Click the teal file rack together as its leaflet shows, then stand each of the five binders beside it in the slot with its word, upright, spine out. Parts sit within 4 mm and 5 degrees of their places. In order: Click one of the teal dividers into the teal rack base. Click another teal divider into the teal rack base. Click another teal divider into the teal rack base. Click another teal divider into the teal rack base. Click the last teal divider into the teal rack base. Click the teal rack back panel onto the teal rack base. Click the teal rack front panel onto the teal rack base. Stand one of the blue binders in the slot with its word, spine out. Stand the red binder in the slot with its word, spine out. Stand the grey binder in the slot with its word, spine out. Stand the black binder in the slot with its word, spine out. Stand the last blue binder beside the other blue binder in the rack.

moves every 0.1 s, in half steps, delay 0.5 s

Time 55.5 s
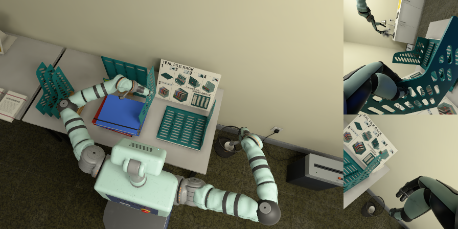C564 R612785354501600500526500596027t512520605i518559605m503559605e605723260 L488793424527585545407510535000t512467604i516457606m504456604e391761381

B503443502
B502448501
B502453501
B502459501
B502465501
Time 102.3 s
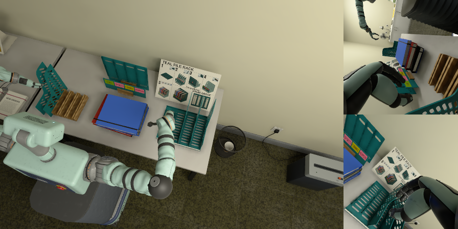C564 R509785378501600500529500596027t512520605i518559605m503559605e500724284 L314807444527585545407511536026t512480604i517441605m504441606e257749370

L513584542
L514568538
L509552531502498501500
L506534519
L503518510
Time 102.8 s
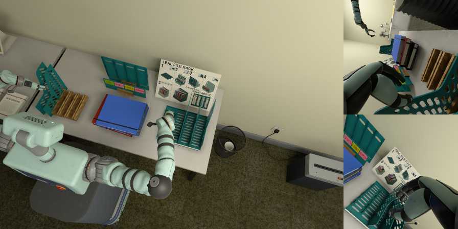C564 R509785378501600500529500596027t512520605i518559605m503559605e500724284 L313826451527586544407512534028t512481604i517441605m504440606e258769376

L501506504
hold
hold
Lt500498500i500503500m500504500
Lt500496500i500505500m500506500
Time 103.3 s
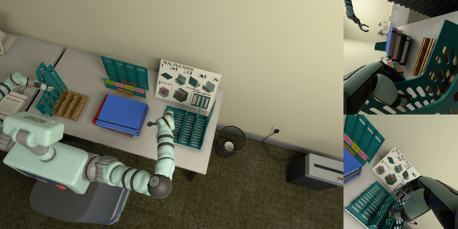C564 R509785378501600500529500596027t512520605i518559605m503559605e500723283 L316840458527585545407511534027t512481604i517441605m504441606e264781382

Lt500496500i500505500m500506500
Lt500496500i500506500m500506499
Lt500496500i500506500m500506499
Lt500496500i500506500m500506500
Lt500496500i500506500
Lt500496500i500506500m500505500
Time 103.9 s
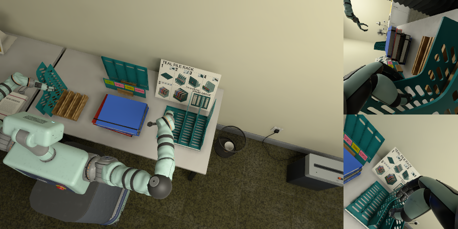C564 R509785378501600500529500596027t512520605i518559605m503559605e500723283 L316840459526585545407511534021t512478604i517444605m504445606e264781383

Lt500496500i500506500m500505500
Lt500496500m500505499
L499496498t500496500i500502499m500500499
L499488498t500495500
L499478498t500496499i500506498m500503499
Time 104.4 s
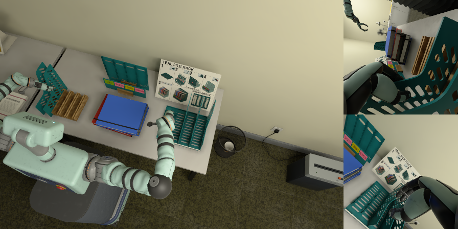C564 R509785378501600500529500596027t512520605i518559605m503559605e500723283 L316840459526585545407511534008t513473604i517452606m504453606e264781383

L502458499t501490496i499511496m500506498
L508440498t502483493i499515494m500508497
L513418496t502481492
L515402495
L520396496t502481492i502513494
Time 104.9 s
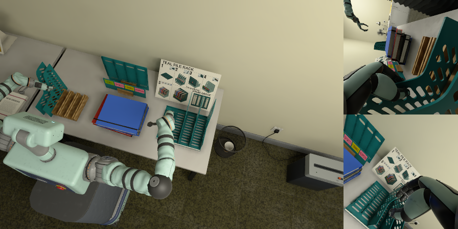C564 R509785378501600500529500596027t512520605i518559605m503559605e500723283 L316839458526585545407511534001t513469605i517455606m504455605e264781382

L526398496i502514494
L536410495
L551430495
L575454494499502498500
L594472492
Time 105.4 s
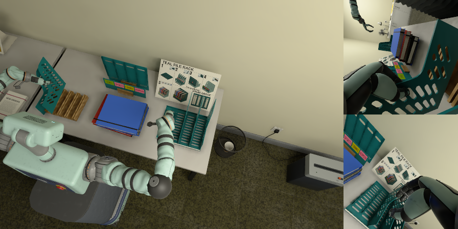C564 R509785378501600500529500596027t512520605i518559605m503559605e500723283 L319819458526585545406510534000t513468604i514458605m503459604e261768382

L601478490500502500500
L603480487
L605482487502502499500
L605482489
L605484489499502498500
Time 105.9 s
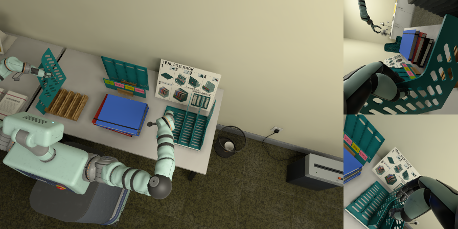C564 R509785378501600500529500596027t512520605i518559605m503559605e500723283 L334800457526585545407511534000t513468604i518458605m503458605e265763387

L603484487
L596484487502502499500
L588486488
L566488490
L541490492500502500500
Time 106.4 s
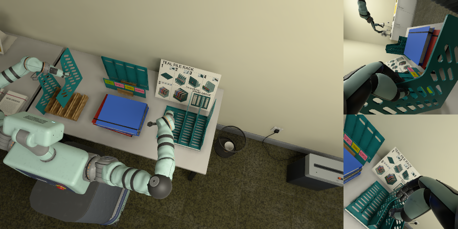C564 R509785378501600500529500596027t512520605i518559605m503559605e500723283 L363796455526586545407510536000t513468604i518458605m503458605e277766400

L519492494
hold
L498498499501500498500
hold
hold
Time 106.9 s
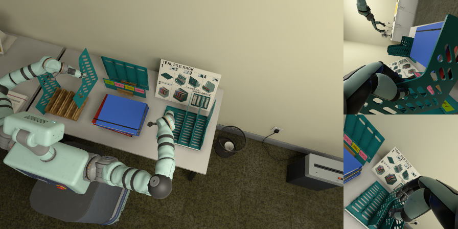C564 R509785378501600500529500596027t512520605i518559605m503559605e499723283 L386793452527586544408510537000t513468604i518458605m503458605e291767410

hold
B500496500
B501489500
B501482501
B501474501
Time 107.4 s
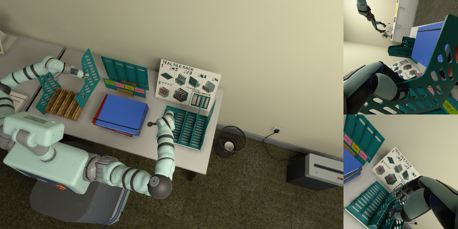C564 R509785378501600500529500596027t512520605i518559605m503559605e499723283 L388792452528585544408510537000t513468604i518458605m503458605e291767410

B502466501
B502460501
B502454501
B503448501
B503443501
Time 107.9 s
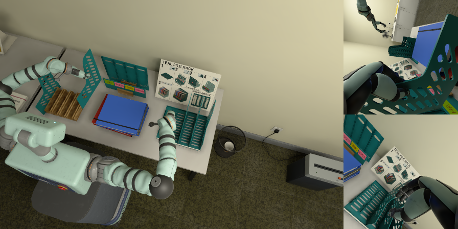C564 R514784377501600500529500596027t512520605i518559605m503559605e507723282 L392793451528585544408511537000t513468604i518458605m503458605e298767408

B503439501
B504436501
B504434502
B503431502
B503430501
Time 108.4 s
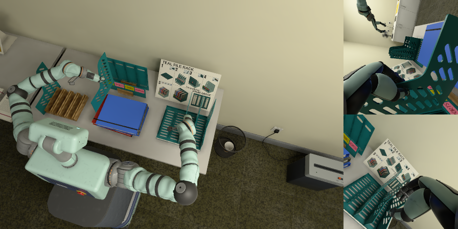C564 R538785371501600500528500596027t512520605i518559605m503559605e533723276 L416793445528585545408511537000t513468604i518458605m503458605e324767401

B504430501
B504431502
Lt501480491i498513494 B504434502
B504436501
B503439501
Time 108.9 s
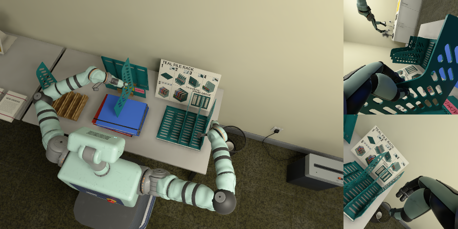C564 R574785363501600500528500596027t512520605i518559605m503559605e569723267 L452793436527585545407510536000t513468604i518458605m503458605e360767392

B503443501
B503449501
B502454501
B502460501
B502467501
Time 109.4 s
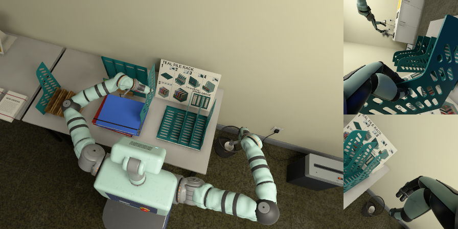C564 R607785356500600500527500596027t512520605i518559605m503559605e599723261 L485792428527585545407510536000t513468604i517458605m503457605e388767385

B501475501
B501482500
B501489500
hold
hold
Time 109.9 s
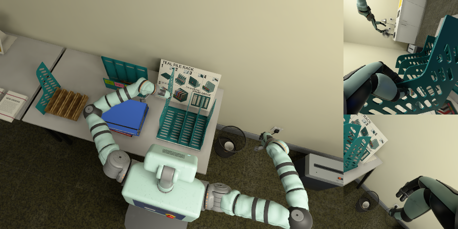C564 R636785349500600500527500596027t512520605i518559605m503559605e629723255 L513792421526585545407510536000t512468604i517458605m503457605e418767377

L497510497
L504528493498498501500
L511552489497496503500
L515574487495496504500
L512588490491498505500
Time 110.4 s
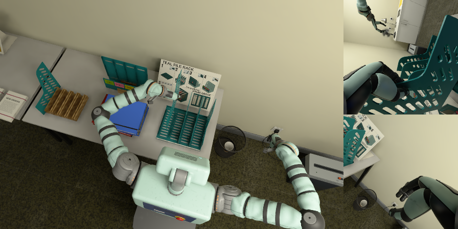C564 R642785348500600500527500596027t512520605i518559605m503559605e634723254 L519792420526585545407510535000t512468604i517458605m503457605e423767376

L509594495489498505500
L502588499489498505500
L498576499490500503500
L498556499494500502500
L499538498
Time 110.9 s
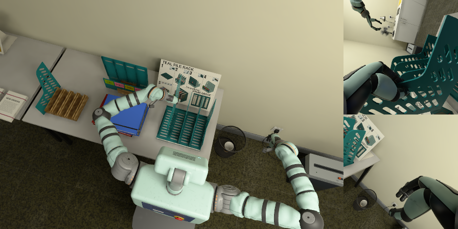C564 R642785348500600500527500596027t512520605i518559605m503559605e634723254 L521807418524587542406510533000t512468604i517458605m503457605e425775376

L499524498
L499510498500500500500
L499502498
L498498499
hold
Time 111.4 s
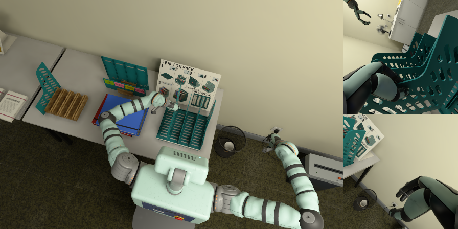C564 R642785348501600500527500596027t512520605i518559605m503559605e634723254 L522829418520592535406509531000t512468604i517458605m503457605e429784375

hold
hold
L499498496
L498500494500498500500
L496504495
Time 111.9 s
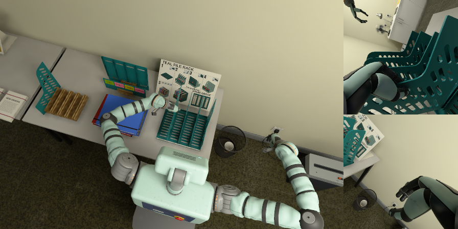C564 R642785348501600500527500596027t512520605i518559605m503559605e634723254 L522831418520592535406509531000t512468604i517458605m503457605e430785375

L496506495501498498500
L496508495
L497508497
L499508498
L499506498
hold
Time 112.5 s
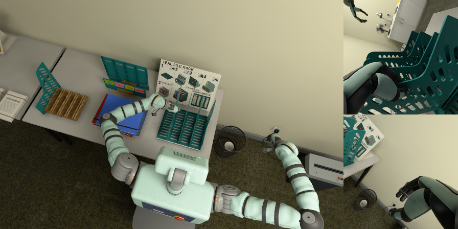C564 R642785348500600500527500596027t512520605i518559605m503559605e634723254 L522833417520592535405509530000t512468604i517458605m503457605e429786375

hold
hold
L500500500502502499500
L501502502504502499500i499512494
L500502506508500498500
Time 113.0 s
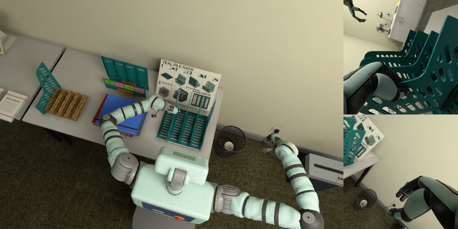C564 R642785348501600500527500596027t512520605i518559605m503559605e634723254 L522835417521591535405510530000t512468604i517458605m503457605e429788374

L501502510510500497500
L500504508512502497500i494513494
L499506504512502497500
L497508497510500497500
L496512493508500498500
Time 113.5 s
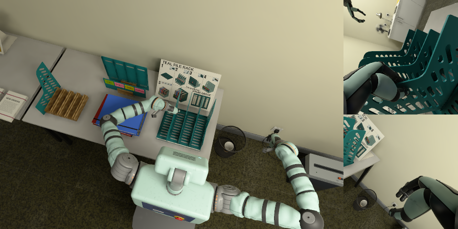C564 R642785348501600500527500596027t512520605i518559605m503559605e634723254 L522836418522590538405510531000t513468604i522459605m503457605e429789374

L496516495506500498500
L498520499504500499500
L498522501
L497520505t502483493i497513494m501507497
L498518509
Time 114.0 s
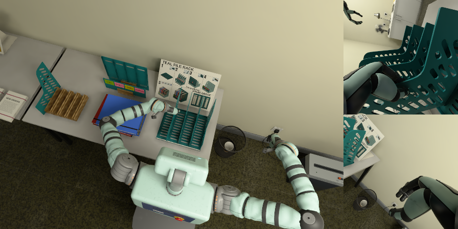C564 R642785348501600500527500596027t512520605i518559605m503559605e634723254 L522837418524585546406509533000t513468604i519458605m503457605e428791372

hold
hold
hold
L497512513500500500500
L497506518502500499500
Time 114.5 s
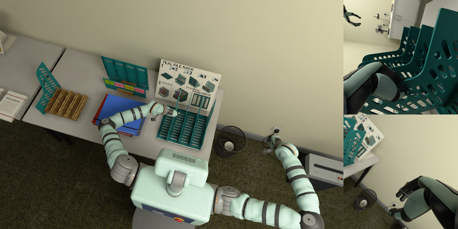C564 R642785347501600500527499596027t512520605i518559605m503559605e635724254 L522839417525584548406509533000t512467604i518458605m503457605e427792371

L497502519503498497500
L499500517505498496500
L496506507508498498500
L495512497508500498500
L495516495506500498500
L496520499504500499500
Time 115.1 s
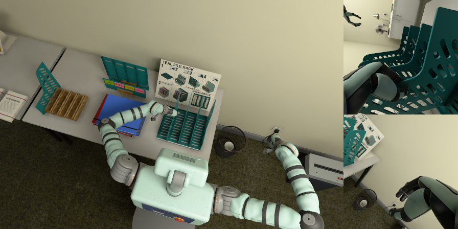C564 R642785347501600500527500596027t512520605i518559605m503559605e634724254 L522838418526584548406509533000t512467604i517458605m504457606e427792371

L499522502
L499522504
hold
hold
hold
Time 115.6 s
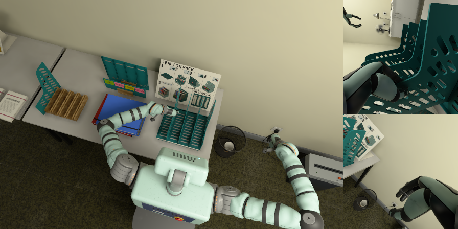C564 R642785347501600500527500596027t512520605i518559605m503559605e634724254 L521838418528579554406510533000t512467604i517458605m504457606e425794369

L499514511
L500510508
L500504508
L497498505
L495492504
L496486501
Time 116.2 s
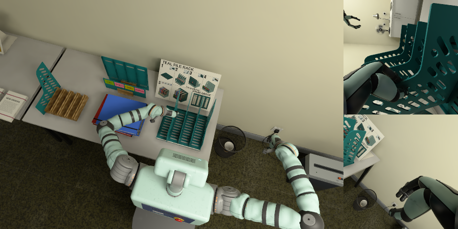C564 R642785347501600500527500596027t512520605i518559605m503559605e634724254 L521839417528579555406510533000t511467604i517458606m504457606e425794369

L497482497
L496480493
L498480494496500501500
L501480498493498504500
L502486499495498504500
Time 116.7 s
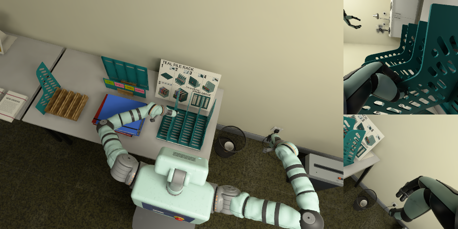C564 R642785348500600500527500596027t512520605i518559605m503559605e634724254 L521838418528580554406510533000t512467604i517458606m504457606e424793369

L502492499496500501500
L502494499496500501500
hold
hold
hold
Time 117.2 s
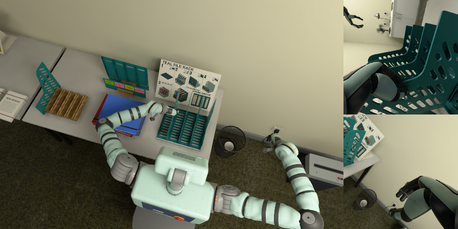C564 R642785348501600500527500596027t512520605i518559605m503559605e634723254 L521833418526582552406509532000t512467604i517458605m504457606e424790371

hold
L497498497496500499500
L497496497493500498500
L498496499491500498500
L499500496
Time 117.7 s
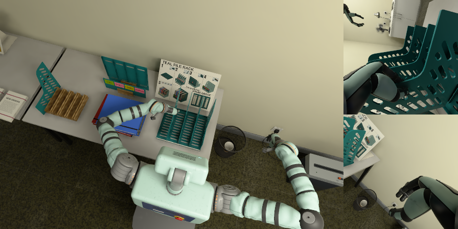C564 R642785348501600500527500596027t512520605i518559605m503559605e634723254 L522833418525583550406509532000t512467604i517458605m504457606e425790371

L499502496496500499500
L499506498e505498503
L500506500
L498504501
L498504499
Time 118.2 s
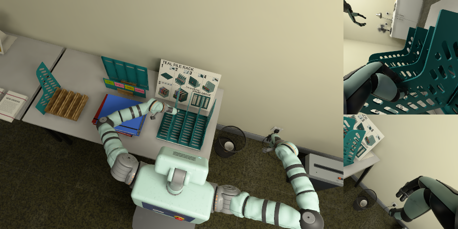C564 R642785348501600500527500596027t512520605i518559605m503559605e634723254 L521833417526585545406512531000t512467604i517458605m504457606e425790371

hold
L499498496
hold
Lt501483493
hold
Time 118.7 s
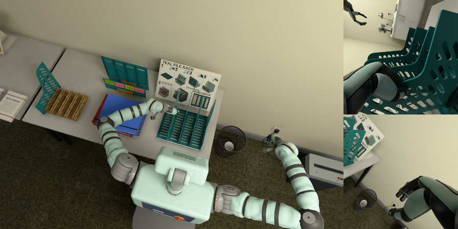C564 R642785348501600500527500596027t512520605i518559605m503559605e634723254 L521835417526586544406513531000t512467604i517458605m504457606e426790372

L499500502502502499500
L502504508506502500500
L503506512508500500500
L503508512510500497500
L501510504512502497500
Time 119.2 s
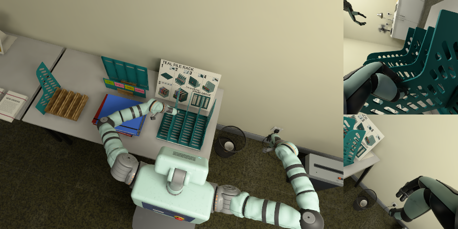C564 R642785348501600500527500596027t512520605i518559605m503559605e634723254 L522835417526586544406513531000t512467604i517458605m504457606e426790371

L498510494512500497500
L495510491508500498500
L495512491504500499500
L496516493502500499500
L496516495
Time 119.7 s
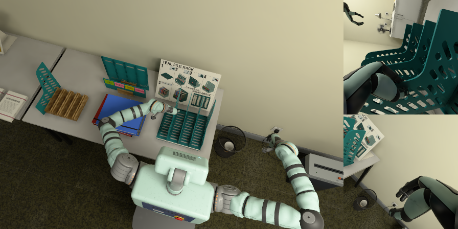C564 R642785348500600500527500596027t512520605i518559605m503559605e634723254 L523838420527582549406512533000t512467604i517458605m504457606e427792371

L496516495
Lt506483493
hold
hold
L495510497
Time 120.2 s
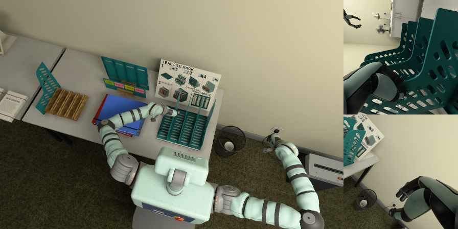C564 R642785348500600500527500596027t512520605i518559605m503559605e634723254 L522839419529578555407511534000t509467603i517458605m504457606e426794369

L493508498500500500500
hold
L493506498499498498500
L495510497
L496514495
L496518495
L495520497498500501500
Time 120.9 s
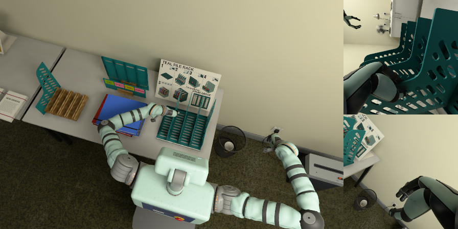C564 R642785348500600500527500596027t512520605i518559605m503559605e634723254 L522839419530578555407511534000t509467603i517458605m504457606e425795369

L495520497
hold
L495516497
hold
hold
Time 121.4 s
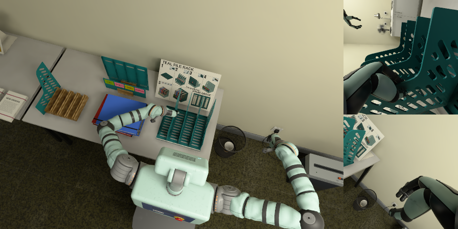C564 R642785348500600500527500596027t512520605i518559605m503559605e635723254 L522840419530577556406512533000t507466603i517458606m504456606e425796368

L493512498
L493510498
L495504497
L496496499
L498490499
L498486499
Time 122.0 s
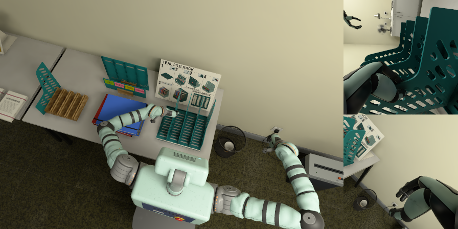C564 R642785348500600500527500596027t512520605i518559605m503559605e635723254 L522840419530577557406513533000t507466603i517457606m504456606e425796368

L498482499498500501500
L497482497494500502500t505484494
L496482495490498503500
L498482494490498503500
L498486494490498503500
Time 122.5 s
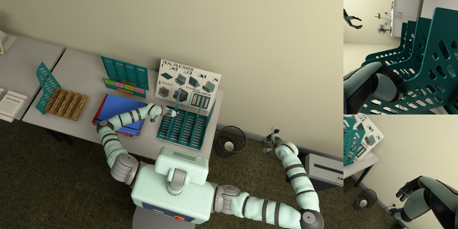C564 R642785348501600500527500596027t512520605i518559605m503559605e634723254 L521838419530578556406512533000t509467603i517458606m504456606e424795368

L496488493488498503500
L498490492490498503500
L498492494
L499494496498500499500
hold
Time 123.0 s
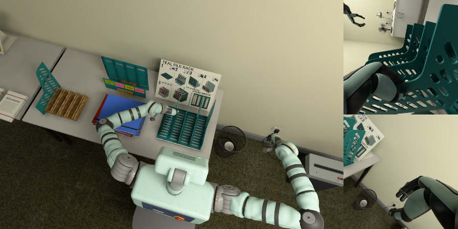C564 R642785348501600500527500596027t512520605i518559605m503559605e634723254 L521835418527582550406513530000t508467603i517459605m504456607e424791370

L499498498500500500500
Lt505483493i499512495m500509495
L498498499
hold
Li496508496
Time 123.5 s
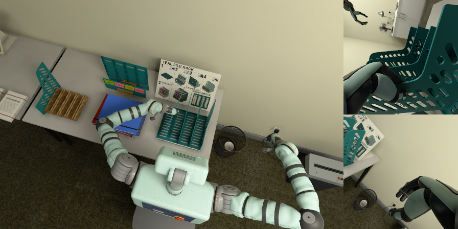C564 R642785348501600500527500596027t512520605i518559605m503559605e634723254 L521834417526585546405514529000t508467603i517459605m504456607e424790371

L499496498499498498500
L499496498499496496500
L499496496500494494500
L499496496500494494500
L499496498500492494500
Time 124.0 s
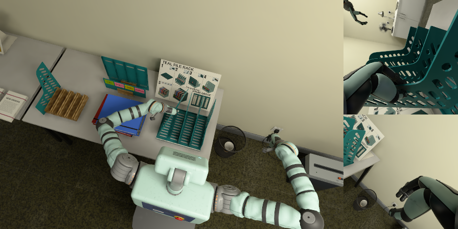C564 R642785348501600500527500596027t512520605i518559605m503559605e634723254 L521834417526585546405513529000t506468603i520462604m503456607e424790371

L499496498500492492500
L499496498498492492500
L499498496498494494500
L499498496500494494500
L499496498500494494500
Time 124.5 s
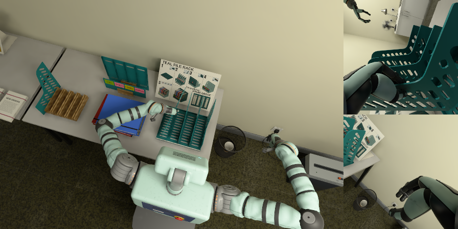C564 R642785348501600500527500596027t512520605i518559605m503559605e634723254 L521833417528584547405518523000t507467603i519460605m503456607e423792369

Lt507482493i497509496m501510494
hold
hold
hold
L498498499498502501500
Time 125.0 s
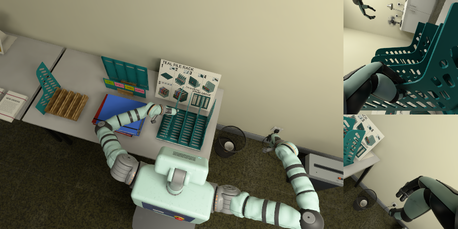C564 R642785348500600500527500596027t512520605i518559605m503559605e634723254 L521833417530583548405525517000t507467603i519460605m503456607e422795367

L498498499495502504500
L499500498493502504500
L499500498493504504500e508486512
L499498498493504504500
L499500498494504502500
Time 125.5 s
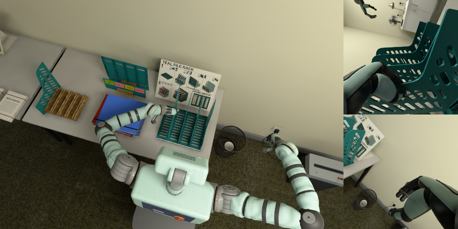C564 R642785348500600500527500596027t512520605i518559605m503559605e634723254 L521833417530583547405525517000t506467603i514459605m501456606e422795367

L499502498496502501500
L499504498t506482493i502510496m503510494
L499506498
L499506498
Lm500509495
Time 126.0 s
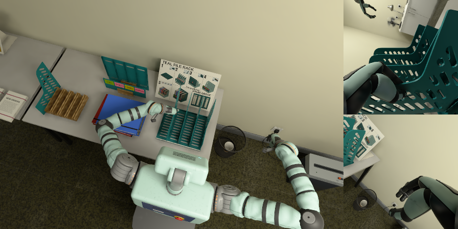C564 R642785348501600500527500596027t512520605i518559605m503559605e634723254 L521834417529587541404523519000t506467603i514459605m501456606e424793369

hold
hold
hold
hold
L500498500
